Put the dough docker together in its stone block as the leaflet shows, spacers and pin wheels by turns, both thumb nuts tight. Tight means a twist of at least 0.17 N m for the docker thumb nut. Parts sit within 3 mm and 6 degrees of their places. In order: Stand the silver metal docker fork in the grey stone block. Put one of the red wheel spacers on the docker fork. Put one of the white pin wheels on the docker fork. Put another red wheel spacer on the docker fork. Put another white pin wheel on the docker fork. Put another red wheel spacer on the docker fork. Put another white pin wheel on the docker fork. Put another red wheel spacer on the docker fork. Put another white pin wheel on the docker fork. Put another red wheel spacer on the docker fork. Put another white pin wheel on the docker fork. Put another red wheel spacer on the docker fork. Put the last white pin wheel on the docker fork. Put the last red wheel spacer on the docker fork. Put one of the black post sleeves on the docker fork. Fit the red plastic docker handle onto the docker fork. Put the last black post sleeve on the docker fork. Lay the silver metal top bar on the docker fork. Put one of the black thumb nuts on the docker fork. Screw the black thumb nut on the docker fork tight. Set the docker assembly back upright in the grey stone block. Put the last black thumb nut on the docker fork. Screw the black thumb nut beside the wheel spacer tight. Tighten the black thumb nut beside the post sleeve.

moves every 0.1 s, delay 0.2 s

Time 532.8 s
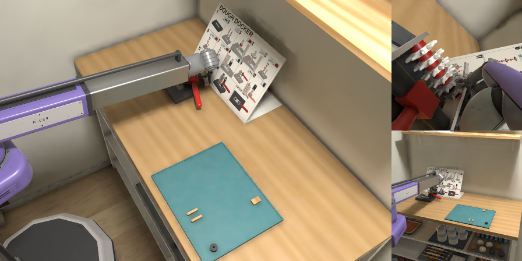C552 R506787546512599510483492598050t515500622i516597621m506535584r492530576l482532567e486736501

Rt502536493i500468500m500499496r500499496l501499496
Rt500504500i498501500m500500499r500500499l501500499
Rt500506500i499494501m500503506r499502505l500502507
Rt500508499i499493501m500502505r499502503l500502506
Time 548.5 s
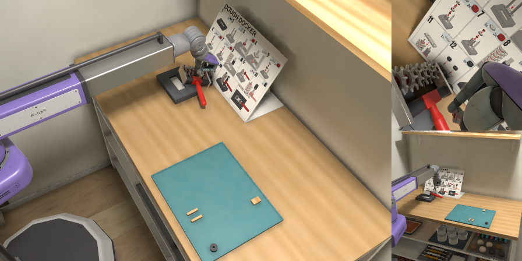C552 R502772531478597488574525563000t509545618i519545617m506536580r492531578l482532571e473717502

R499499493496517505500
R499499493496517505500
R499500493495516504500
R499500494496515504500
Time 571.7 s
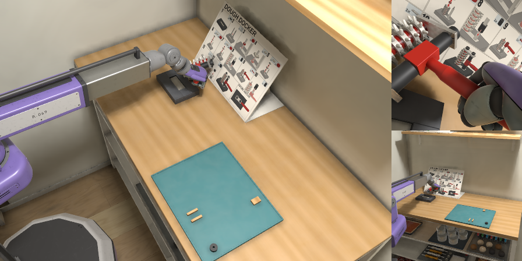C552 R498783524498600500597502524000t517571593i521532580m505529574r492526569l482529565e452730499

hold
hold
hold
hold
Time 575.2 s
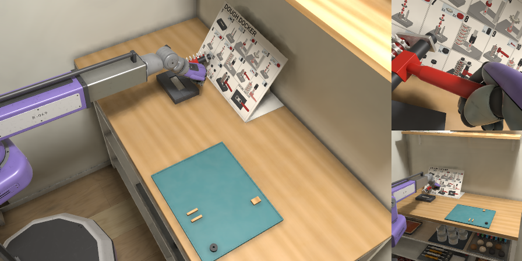C552 R497778527500598520597495524000t518571593i521532579m505529574r492527569l482529564e450729492

hold
hold
hold
hold
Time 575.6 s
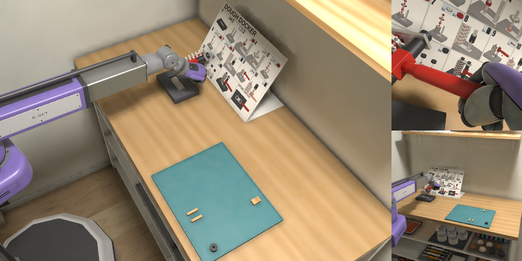C552 R497778527500598520597496523000t518571593i521532579m505529574r492526569l483529564e450729492

hold
hold
hold
hold
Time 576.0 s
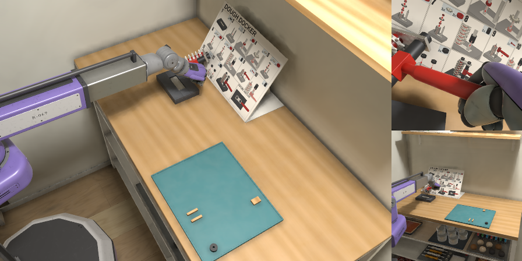C552 R497778527500598520597496523000t518571593i521532579m505529574r492526569l482529564e450729492

hold
hold
hold
hold
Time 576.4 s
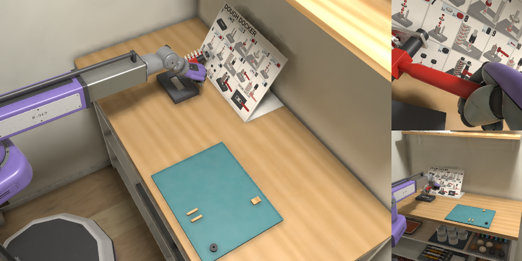C552 R497778527500598520597496523000t518571593i521532579m505529574r492526569l483529564e450729492

hold
hold
hold
hold
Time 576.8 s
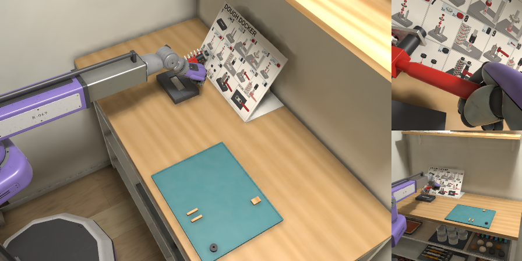C552 R497778527500598520597496523000t517571593i521532579m505529574r492527570l482529564e450729492

hold
hold
hold
hold
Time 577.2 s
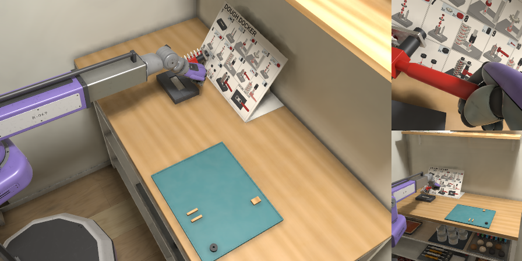C552 R497778527500598520597496523000t518571593i521532579m505529574r492526569l483529564e450729492

hold
hold
hold
hold
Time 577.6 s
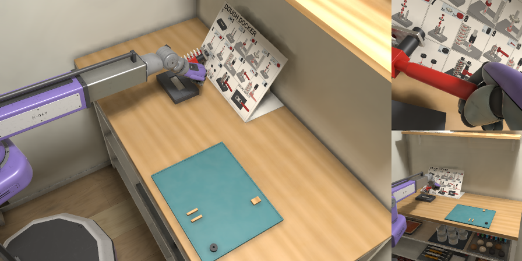C552 R497778527500598520597496523000t518571593i521532579m505529574r492526569l483529564e450729492

hold
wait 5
R499499502499501500500
R498500505498502500500
R498501506497503500500
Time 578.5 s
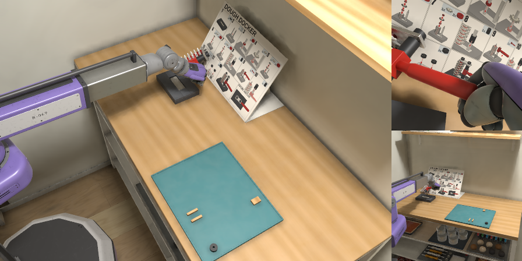C552 R497778527499598520597496523000t518571593i521532579m505529574r492526569l483529564e450729492

R498501506496503500500
R497501506496503500500
R496501505497503500500
R496502502497503500500
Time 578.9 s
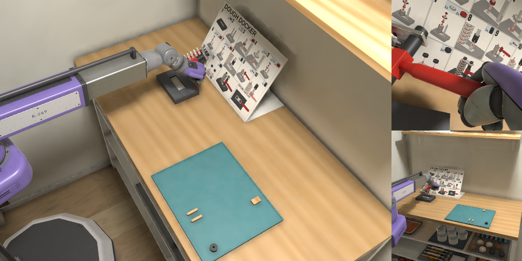C552 R496779529500599515598497520000t518571593i521532579m505529574r492526569l483529564e449729497

R495502500497503500500
R495502499497503500500
R494501498498502500500
R494502497498502500500
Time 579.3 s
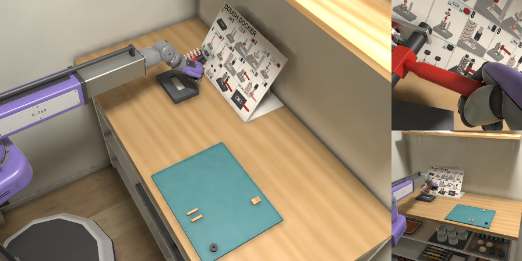C552 R494780530501599511599498516000t518571593i521532579m505529574r492526569l483529564e448729501

R494502497498502500500
R494503497497502500500
R494503497498503500500
R493502497498503500500
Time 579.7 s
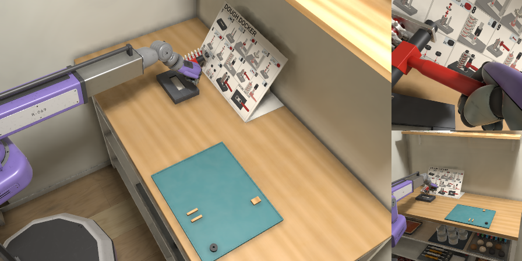C552 R492781529501600508599498513000t518571593i521532579m505529574r492526569l483529564e445730502

R493502497498502500500
R494502497497502500500
R494502497497502500500
R494501497498502501500
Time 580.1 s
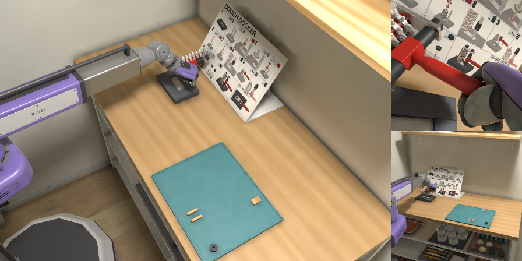C552 R490783528501600505600499510000t518571593i521532579m505529574r492526569l483529564e443731503

R494501497498502500500
R494502497498503500500
R493502496498503500500i497500493
R494502496498502500500i496499491
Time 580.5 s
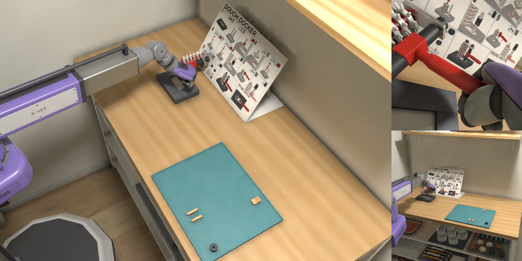C552 R488784527501600502600499506000t518571593i521532579m505529574r492526569l483529564e441731504

R494501497498502500500i496498489
Ri495497488
hold
hold
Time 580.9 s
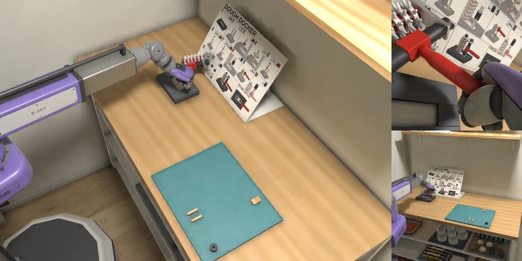C552 R485785526501600499600499503000t518571593i521532579m505529574r492526569l483529564e439732505

hold
R498501499500502500500
R496502498500504500500
R495503498500505500500
R495502498500506500500
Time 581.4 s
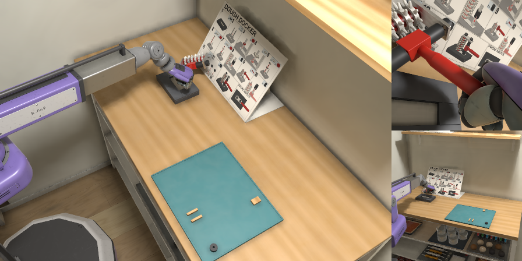C552 R485786526501600499600499501000t517570593i520531579m505529574r492526569l483529564e438732505

R496503498499506500500
R496503497499506500500i497499492
R496503497500505500500i498500493
R496503497500505500500i498500494
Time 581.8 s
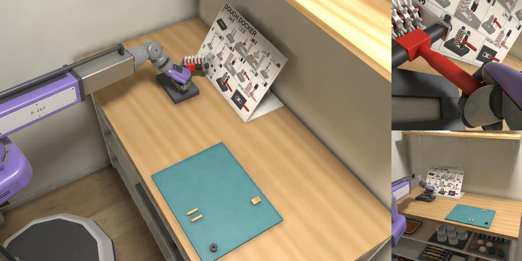C552 R483787525500600498600499493000t517570593i520531579m505529574r492526569l483529564e436734507

R496504497500505500500
R496504498500505500500i498500494
R496502497500504500500
R497501496500503500500
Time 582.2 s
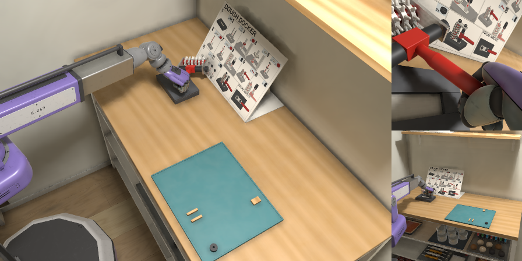C552 R482789524500600498599499486000t518570593i521531579m505529574r492526569l483529564e435735508

R497500494
R497499493
R497498494
R497497494
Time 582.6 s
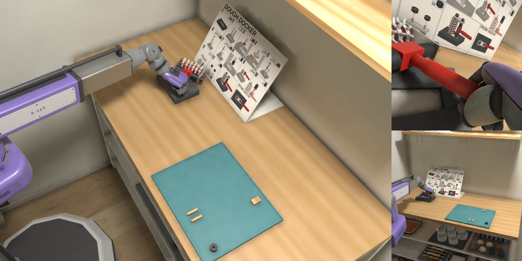C552 R480790523500600498598499482000t518571593i521532579m505529574r492527569l482529564e434736508

R497498493i498500494
R497499493
R498499494
R498499495
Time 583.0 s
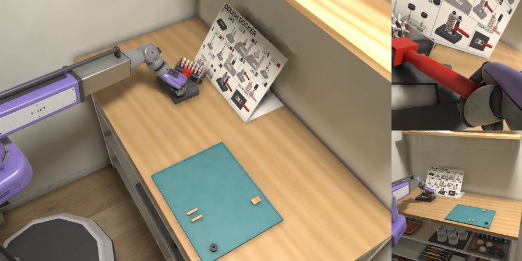C552 R479790521500600498598499482000t518571593i521532579m505529575r492526569l482529564e433736506

R498499495
R498499496
R498498496
R498498496
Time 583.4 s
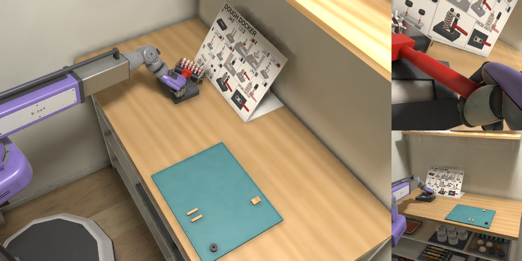C552 R479790519500600498598499482000t518571593i521532579m505529575r492526569l482529564e432736504

R498499495
R499499496
R499499496
R499499496
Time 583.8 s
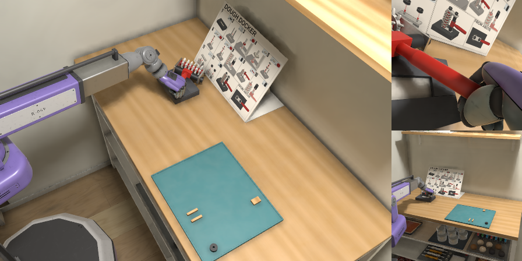C552 R478790518500600498598499482000t518571593i521532579m505529575r492526569l482529564e431736503

R498499495
R498499495
R499499495
R499499496
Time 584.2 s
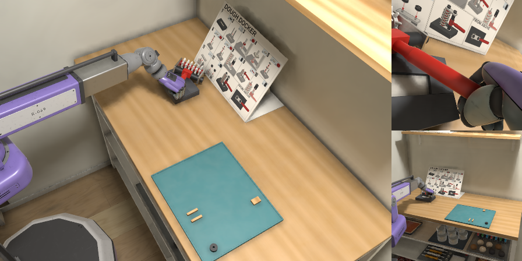C552 R478790516500600498598499482000t518571593i521532579m505529575r492526569l482529564e431736502

R499499496
R498499496
R498499496
R498499496
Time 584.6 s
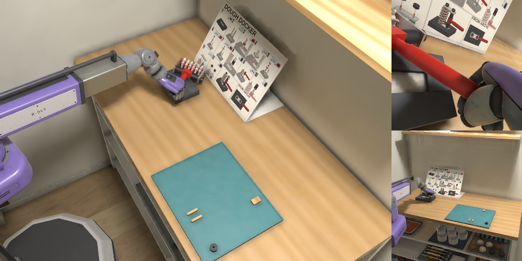C552 R477790515500600498598499482000t518571593i521532579m505529575r492526569l482529564e430736500

R498499496
R498499496
R499499496
R499499496
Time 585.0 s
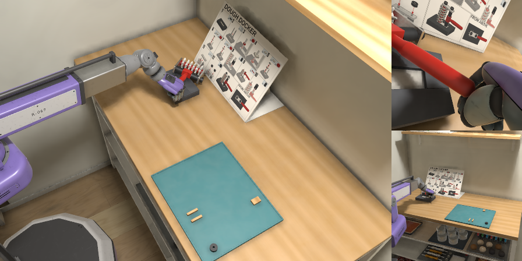C552 R477790514500600498598499482000t518571593i521532579m505529575r492526569l482529564e430736499

R498499496
R498499496
R499499496
R499499496
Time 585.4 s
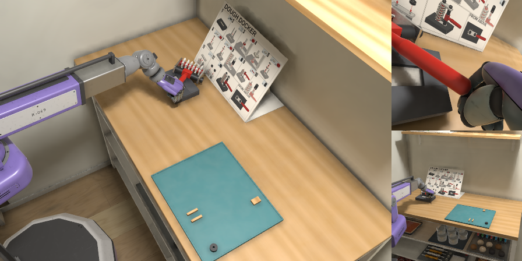C552 R476790512500600498598499482000t518571593i521532579m505529575r492526569l482529564e429736498

R498500496
R498500496
hold
R499499497
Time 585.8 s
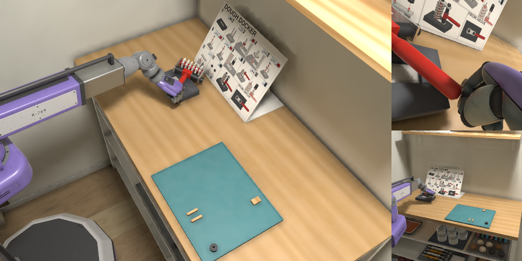C552 R476790511500600498598499482000t518571593i521532579m505529574r492526569l483529564e429736497

hold
R499499498
hold
hold
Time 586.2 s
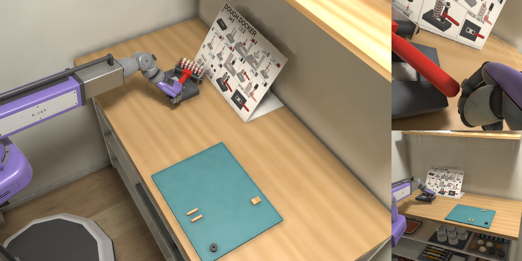C552 R475790510500600498598499482000t518571593i521532579m505529574r492526569l483529564e428736496

hold
R498493496t497461527i499508523m500527541r497524541l498508526
R497488493t496455528i500538543m499545548r496545550l492533543
R497484492t497454524i500548541m499544540r496550540l489548537
R498481493t498455515m501550528r499534514l493548515
R498477496t498452514i499550527m501553526r500518503l498531499
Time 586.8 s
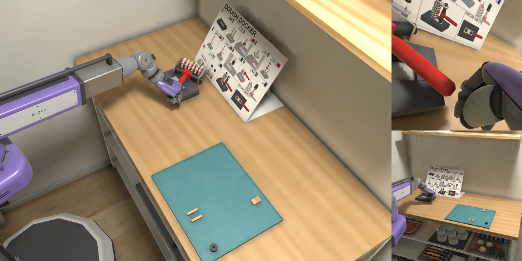C552 R475788509500600498598499482000t516562606i521528591m504532594r489544605l480536591e428734495

R498473498t498450514i498559526m501551526r500517501l500519496
R499470500t497449512i498558525m501560525r500516500l500512496
R500471500t498448510i497563524m501555516r500513500l500510496
R503476505501501501500t498444508i497568521m499541505r500513500l500509496
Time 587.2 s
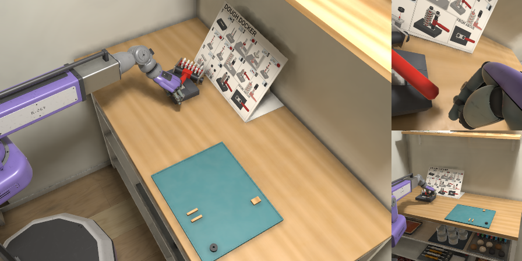C552 R474779508501600498598499482000t516556613i522527598m505541607r488583620l472586605e427727493

R506483510501503503500t503467499i502535496m499520500r500513500l500508496
R509490518501504504500t502482499l500506497
R511495523502505504500
R512498526502505504500i501503499
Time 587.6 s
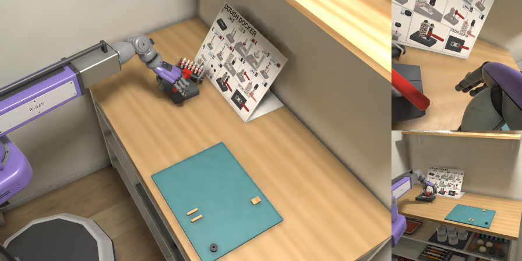C552 R475769510499600499598501480083t513499623i519594621m504600623r488602620l472599600e429718495

R513499526502505504500
R513498525502505505500
R512499525503506505500
R513499526503506504500
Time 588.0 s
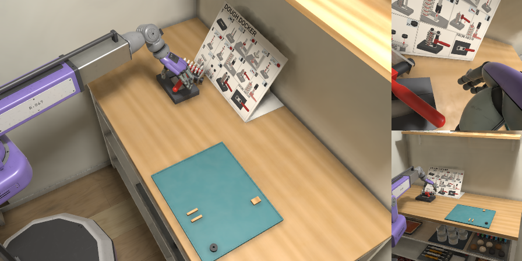C552 R479768520493600501596507474093t515490622i521604619m504605623r488606619l472602598e437716506

R513499527503505504500
R512498526502505505500
R511499525502505504500
R510501522502504503500
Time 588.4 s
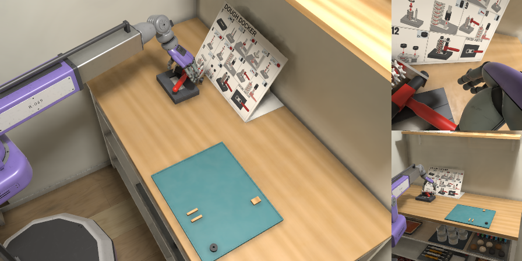C552 R484768532486599505593515466093t515490622i521604619m504605623r488606620l472602598e446715517

R509503518
R508505514501501501500
R506506513
R506507513
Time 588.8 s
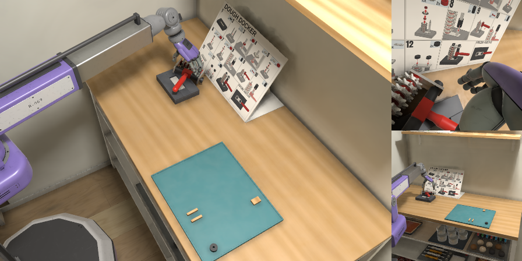C552 R488769541482598508590520462093t515490622i521604619m504605623r488606620l472602598e452715527

R505507512
R505507511
R504507510
R503504506
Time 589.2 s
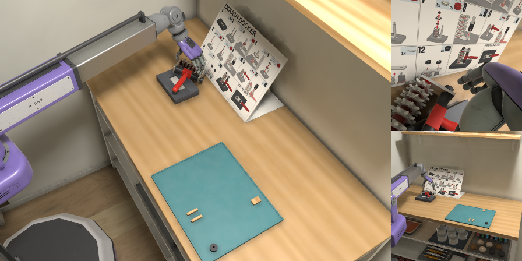C552 R491772547481598509590520461093t515490622i521604619m504605623r488606620l472602598e455717532

hold
hold
hold
Rt500499500i500502500m500501500
